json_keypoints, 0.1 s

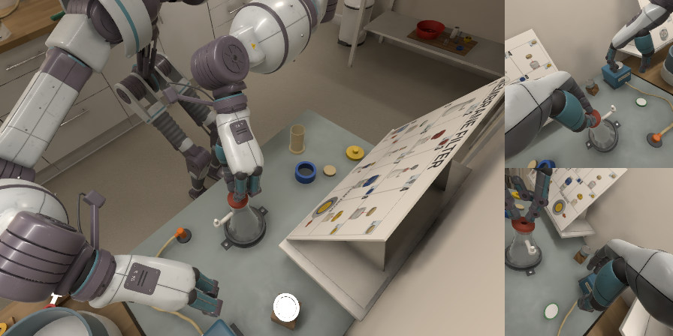R 645 -633 1002, 0 0 -100, 94 34 0, 69, tips 21 13 153, 30 103 155, 6 103 155. L 621 -417 1028, -8 -20 -98, -89 46 -2, 0, tips 22 -43 154, 25 -70 155, 9 -54 93. Camera 848 -641 1525, -37 47 -80, 86 51 -9
{"right": {"points": [645.9, -633.3, 1122.3, 603.5, -648.3, 1002.5, 687.1, -618.0, 1002.1], "thumb": [21.5, 13.4, 153.3], "index": [29.6, 102.7, 154.7], "middle": [5.9, 102.6, 154.5]}, "left": {"points": [631.1, -392.6, 1144.8, 612.2, -412.5, 1027.5, 630.1, -421.6, 1027.9], "thumb": [21.9, -43.4, 153.6], "index": [24.6, -70.5, 155.3], "middle": [8.8, -54.0, 92.8]}}

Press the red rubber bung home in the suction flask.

{"right": {"points": [646.1, -633.6, 1123.4, 603.9, -648.6, 1003.5, 687.5, -618.3, 1003.3], "thumb": [21.6, 13.0, 153.4], "index": [29.6, 102.9, 154.7], "middle": [5.9, 102.1, 154.5]}, "left": {"points": [626.5, -408.5, 1146.9, 613.4, -413.5, 1027.2, 631.2, -423.3, 1027.4], "thumb": [21.9, -45.4, 153.6], "index": [23.6, -70.5, 155.3], "middle": [8.8, -53.9, 93.0]}}
